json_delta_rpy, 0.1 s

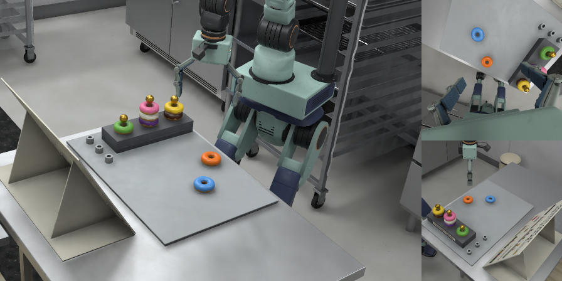R 482 51 212, 0 0 -100, 42 -91 0, 138. Base. Camera 1871 941 1098, -72 -45 -52, -57 81 9

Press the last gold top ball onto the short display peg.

{"done": true}
